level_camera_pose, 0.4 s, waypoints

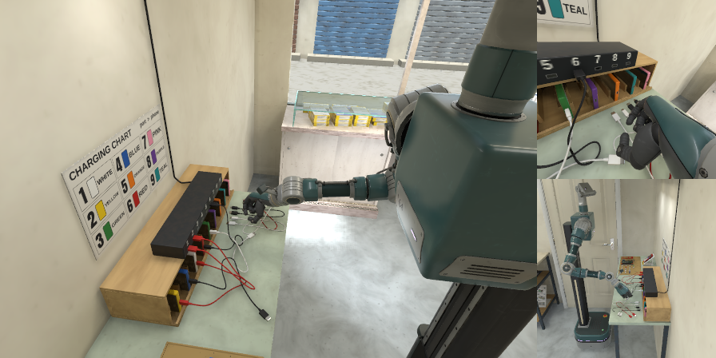R -52 676 799, -44 88 -19, -48 -6 87, 7, tips 18 31 107, 18 63 108, 6 43 75, -10 40 66, -21 39 59. Base. Camera 731, 2 54 84, 100 -3 0
R487669450456588481452494587007t500500500i500500500m500500500r500500500l500500500 B500500500

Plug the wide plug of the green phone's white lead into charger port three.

R487674450445583491443470576007
